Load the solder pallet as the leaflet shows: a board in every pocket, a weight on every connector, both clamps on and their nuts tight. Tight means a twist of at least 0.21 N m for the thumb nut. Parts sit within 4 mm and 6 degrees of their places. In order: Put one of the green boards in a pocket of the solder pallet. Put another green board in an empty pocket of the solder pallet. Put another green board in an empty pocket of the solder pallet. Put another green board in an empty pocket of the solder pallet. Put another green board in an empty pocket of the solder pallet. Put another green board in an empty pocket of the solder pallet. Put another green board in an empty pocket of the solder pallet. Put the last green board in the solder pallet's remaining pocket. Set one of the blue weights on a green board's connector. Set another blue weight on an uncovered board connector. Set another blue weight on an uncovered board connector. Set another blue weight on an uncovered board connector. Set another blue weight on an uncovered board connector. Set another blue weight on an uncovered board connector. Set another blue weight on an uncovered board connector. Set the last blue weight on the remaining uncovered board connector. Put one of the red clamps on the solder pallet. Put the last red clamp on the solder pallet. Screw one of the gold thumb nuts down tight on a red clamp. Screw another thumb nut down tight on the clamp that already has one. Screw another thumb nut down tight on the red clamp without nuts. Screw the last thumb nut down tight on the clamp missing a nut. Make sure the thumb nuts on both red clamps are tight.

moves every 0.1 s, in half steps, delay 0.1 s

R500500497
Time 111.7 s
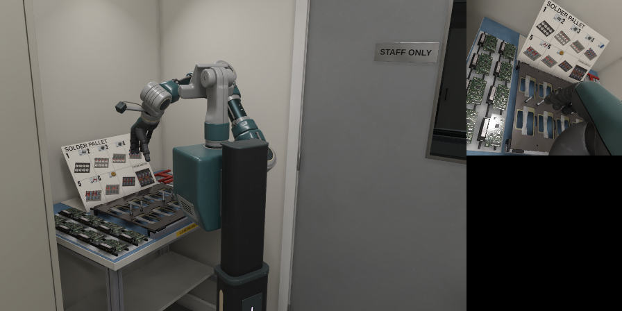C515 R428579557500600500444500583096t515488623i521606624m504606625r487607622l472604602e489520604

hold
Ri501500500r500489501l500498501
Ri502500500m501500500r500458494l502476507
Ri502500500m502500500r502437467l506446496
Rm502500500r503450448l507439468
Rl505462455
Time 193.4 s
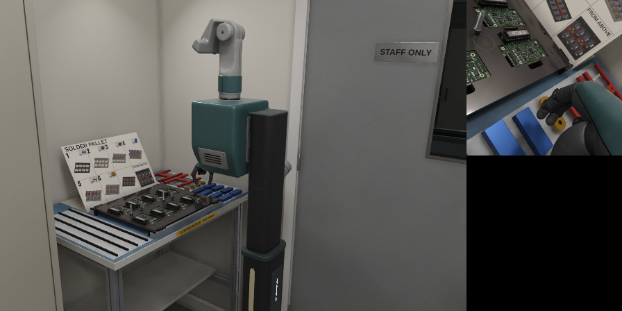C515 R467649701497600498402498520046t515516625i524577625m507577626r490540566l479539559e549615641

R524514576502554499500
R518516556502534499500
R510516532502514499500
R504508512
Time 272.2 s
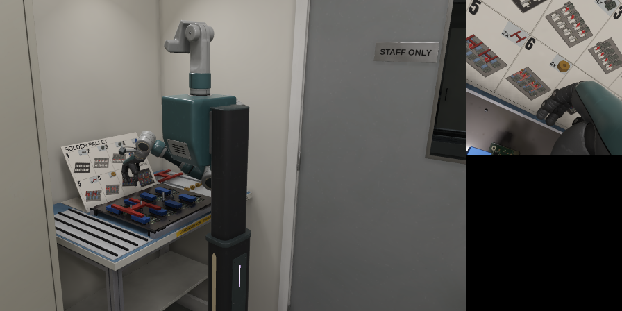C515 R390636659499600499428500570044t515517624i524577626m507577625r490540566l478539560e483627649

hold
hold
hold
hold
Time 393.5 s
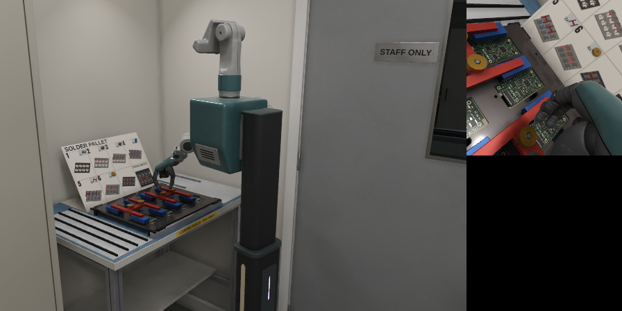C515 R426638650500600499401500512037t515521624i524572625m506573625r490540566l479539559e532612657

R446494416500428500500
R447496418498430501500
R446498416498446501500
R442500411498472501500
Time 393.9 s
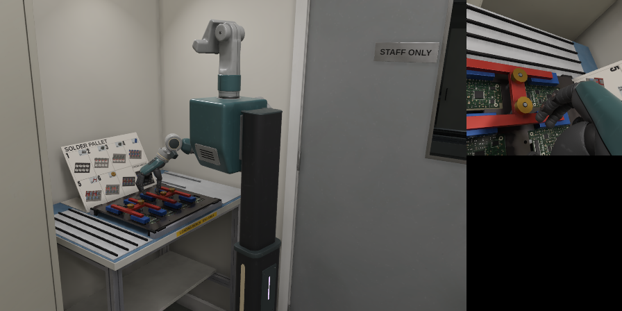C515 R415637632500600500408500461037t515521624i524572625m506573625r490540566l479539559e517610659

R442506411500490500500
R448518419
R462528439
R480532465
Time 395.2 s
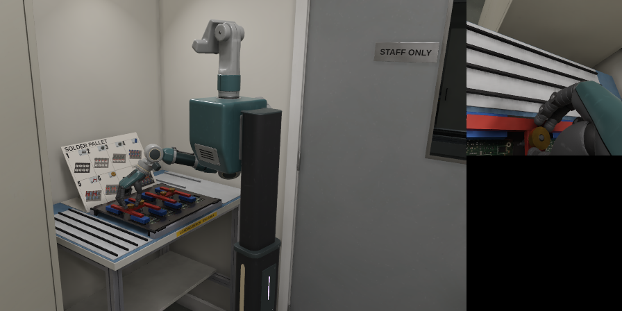C515 R401644612500600499411500454023t515527625i524565625m506565626r490540566l479539559e499614649

Rt501513496i499498498m500496497r500501498l500500499
Rt503526490i498491496m499490494r500500497l500500497
Rt504532486i498486495m499486493r500500497
R499498496500504503500r500500497l501500497
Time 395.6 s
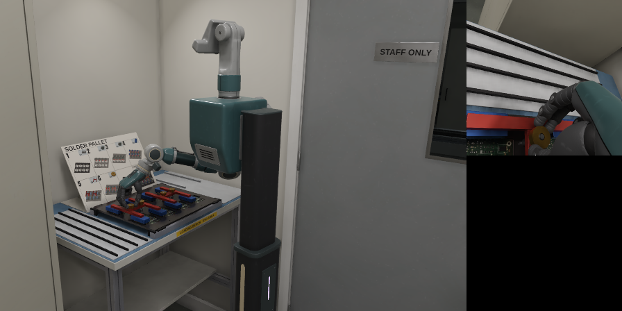C515 R401644612500600499411500454020t515530624i524564624m506564624r490540564l479539557e499614649

R498498497501520502500t503531487i498485495m500485494r500500497
R498498497500540500500r500500497l501501498
R496500498500556500500t501530487r500500497l500500498
R497500500500566500500l500500498
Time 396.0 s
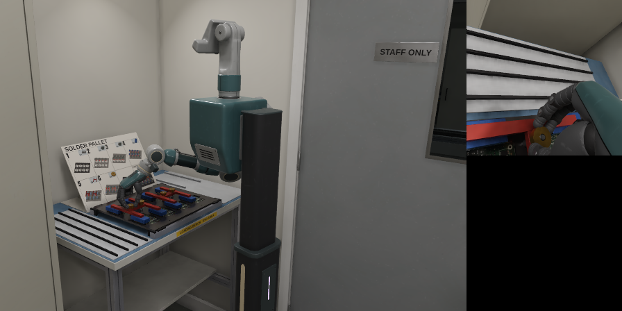C515 R401644612500600499404500472017t515531623i524561624m506564624r490540560l479540554e500616646

R498500501501570502500t504531487i498489496m499484493r500501497l500500498
R500502503503570500500
R499502506502564499500t511530487m499482492l500501499
R499500506502558499500t514530488m498480492r499501499l500501499
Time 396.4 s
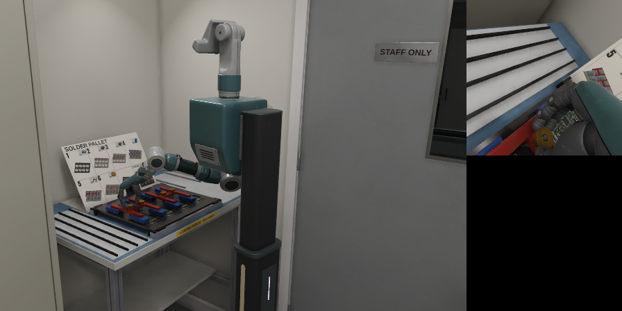C515 R401645611499600499402499521016t506532622i524558623m507567625r491541557l479540552e501623636

R500500507502548499500
R502500506502538499500t517530487i498494498m497479491r499501499l500501499
R502500506502524499500t518530487m500480491r500502499
Rt520530487
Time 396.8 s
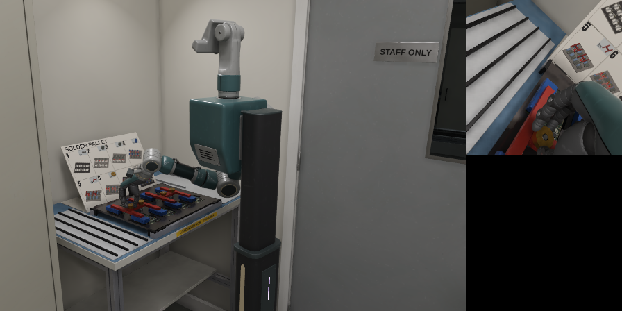C515 R401645611499600498412500548014t505533622i525557623m504566625r490542556l478541551e498626627

hold
Rt521530487i497493497
Rt514523492i498494497m500484493
R502502506t506508498i499498499m500494498
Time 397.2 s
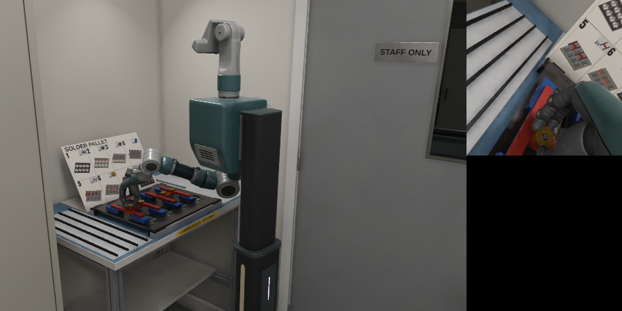C515 R401645611499600499413500549014t506532622i525557623m505566625r490543556l478542551e498626626

Rt499500500i500501500m500501500
Rt500499500
Rt501499500i500503501m500502500
Rt502498500i500503501m500502500
R503496505t503493500i500508501m500505500r500499501l500499501
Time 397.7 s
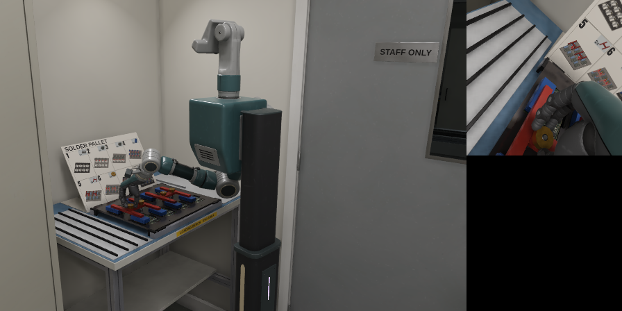C515 R401645611499600499413500550018t504530622i525558623m505568625r490543556l478542551e497626626

R503488505t508486501i500516501m500510500r500499502
R505478504t508488502i498518501r500498506l501498505
R516468513t506493502i498511501m501504500r500499504l501499504
R530462528t503498501i499503501m501500500
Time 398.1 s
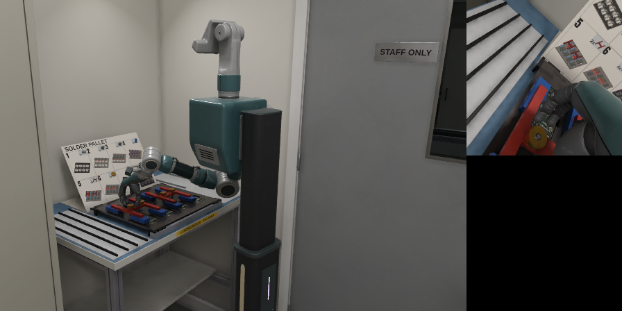C515 R401643613500600499414500551042t511518623i525574625m506577625r490541558l478540553e497626627

R549464551t502500500r500498503l501499503
R563468568i500499500m500499500r500498503e554492552
R571472577r500499503
R571474580r500500502l500500502
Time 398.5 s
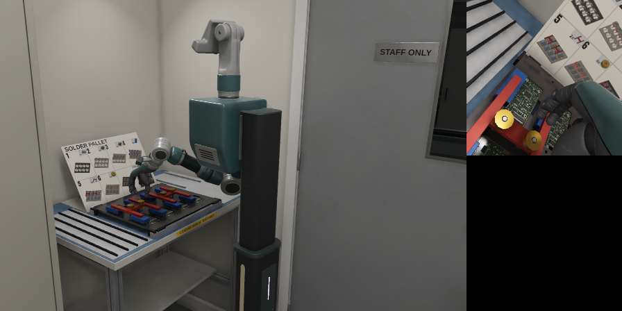C515 R411635623499600499414500551046t514516624i524577626m506577625r490539563l479539557e504625634

R571474577
R571474577r500501501
R571476577r500501501
R570474578
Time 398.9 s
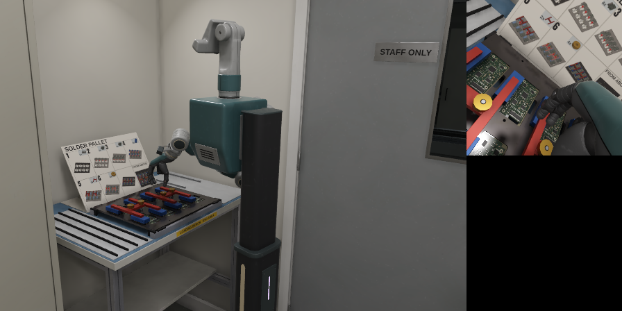C515 R427630641499600499414500551045t514516624i524577625m506577625r490540565l479539559e520622644

R570474578
R569476576
R568480572
R563482568
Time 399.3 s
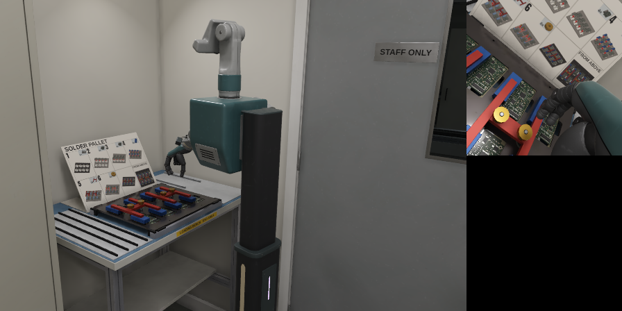C515 R442624658499600499414500551045t514516624i524577625m506577625r490540566l479539559e537615652

R547492550500500500500
R528502529
R511504512
hold
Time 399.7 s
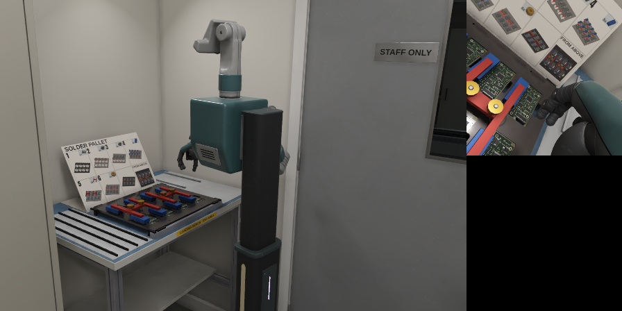C515 R453623670498600499414499551045t514516624i524577625m506577625r490540566l479539559e550609655

hold
hold
hold
hold
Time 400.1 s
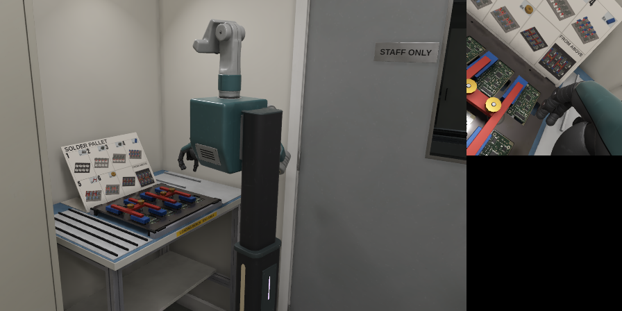C515 R453623671499600499414499551045t514516624i524577625m506577625r490540566l479539559e550609655

hold
hold
hold
hold
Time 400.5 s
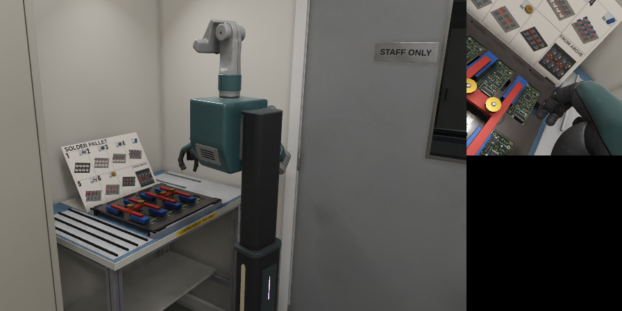C515 R453623671499600499414499551045t514516624i524577625m506577625r490540566l479539559e550609655

done
